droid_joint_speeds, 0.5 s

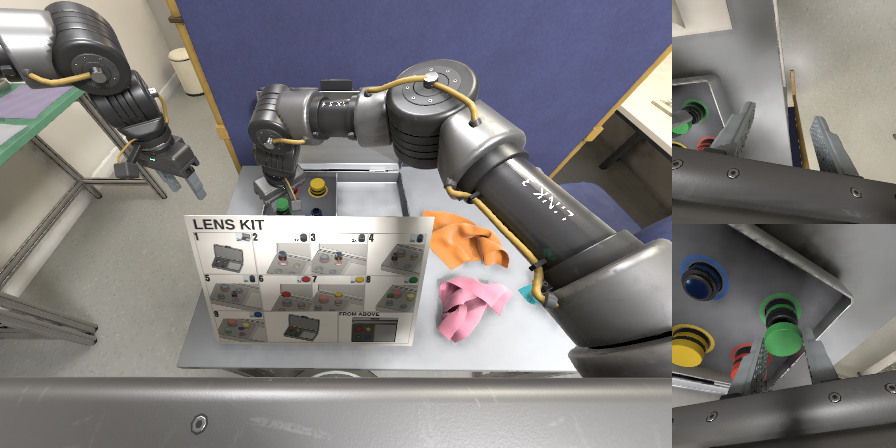R joints 94 -17 -108 62 -63 2 131, 561 147 92, 21 18 -96, -67 75 0, 37. L joints 115 42 -119 103 -74 15 129, 522 337 181, 0 0 -100, 34 94 0, 60. Torso joints 717. Base. Head 0 54. Camera 123 0 603, 58 0 -81, 0 -100 0

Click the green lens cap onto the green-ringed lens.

[-0.04, -0.01, -0.02, -0.03, 0.02, -0.02, -0.02, 0.75, 0.00, 0.00, 0.00, 0.00, 0.00, 0.00, 0.00, 0.46, 0.000, 0.000, 0.000, 0.000, 0.00, 0.00]
